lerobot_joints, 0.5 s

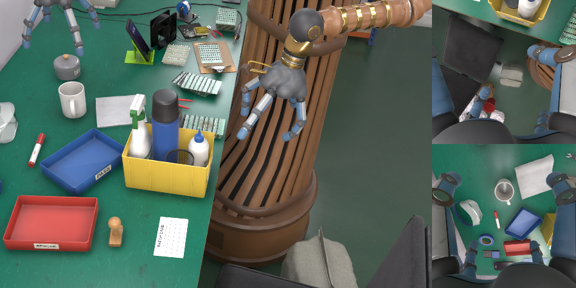R joints -1 16 -2 98 1 -114 -87, 643 -213 295, 2 0 -100, 0 100 0, 195, tips 0 -110 179, 109 0 179, 0 109 179, -109 0 179. L joints -42 -48 36 132 22 -75 122, 342 371 223, 26 -1 -97, 27 -96 8, 113, tips 0 73 179, 146 0 157, 0 -60 179, -146 0 157. Torso joints 633. Camera 1136 1098 1096, -48 -57 -67, -79 60 6
{"right_j1.pos": -1.2, "right_j2.pos": 16.3, "right_j3.pos": -1.8, "right_j4.pos": 98.5, "right_j5.pos": 0.8, "right_j6.pos": -113.8, "right_j7.pos": -86.9, "right_grip.pos": 100, "right_thumb_x.pos": 0.0, "right_thumb_y.pos": -109.6, "right_thumb_z.pos": 178.9, "right_index_x.pos": 109.4, "right_index_y.pos": -0.1, "right_index_z.pos": 179.0, "right_middle_x.pos": 0.0, "right_middle_y.pos": 109.4, "right_middle_z.pos": 179.0, "right_ring_x.pos": -109.4, "right_ring_y.pos": -0.1, "right_ring_z.pos": 179.0, "left_j1.pos": -41.5, "left_j2.pos": -47.9, "left_j3.pos": 36.1, "left_j4.pos": 131.5, "left_j5.pos": 22.4, "left_j6.pos": -75.1, "left_j7.pos": 122.1, "left_grip.pos": 58, "left_thumb_x.pos": 0.0, "left_thumb_y.pos": 72.6, "left_thumb_z.pos": 179.2, "left_index_x.pos": 145.7, "left_index_y.pos": 0.0, "left_index_z.pos": 157.4, "left_middle_x.pos": 0.0, "left_middle_y.pos": -59.8, "left_middle_z.pos": 179.2, "left_ring_x.pos": -146.4, "left_ring_y.pos": 0.0, "left_ring_z.pos": 157.2, "t1.pos": 633.2}

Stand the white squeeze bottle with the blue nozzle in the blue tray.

{"right_j1.pos": 0.0, "right_j2.pos": 15.3, "right_j3.pos": -1.6, "right_j4.pos": 99.9, "right_j5.pos": 0.2, "right_j6.pos": -113.7, "right_j7.pos": -88.5, "right_grip.pos": 100, "right_thumb_x.pos": 0.0, "right_thumb_y.pos": -109.6, "right_thumb_z.pos": 178.9, "right_index_x.pos": 109.3, "right_index_y.pos": -0.1, "right_index_z.pos": 179.0, "right_middle_x.pos": 0.0, "right_middle_y.pos": 109.3, "right_middle_z.pos": 179.0, "right_ring_x.pos": -109.3, "right_ring_y.pos": -0.1, "right_ring_z.pos": 179.0, "left_j1.pos": -38.8, "left_j2.pos": -36.8, "left_j3.pos": 25.8, "left_j4.pos": 126.4, "left_j5.pos": 7.3, "left_j6.pos": -71.4, "left_j7.pos": 132.9, "left_grip.pos": 39, "left_thumb_x.pos": 0.0, "left_thumb_y.pos": 48.9, "left_thumb_z.pos": 179.3, "left_index_x.pos": 146.1, "left_index_y.pos": 0.0, "left_index_z.pos": 157.3, "left_middle_x.pos": 0.0, "left_middle_y.pos": -44.2, "left_middle_z.pos": 179.2, "left_ring_x.pos": -146.4, "left_ring_y.pos": 0.0, "left_ring_z.pos": 157.3, "t1.pos": 633.0}
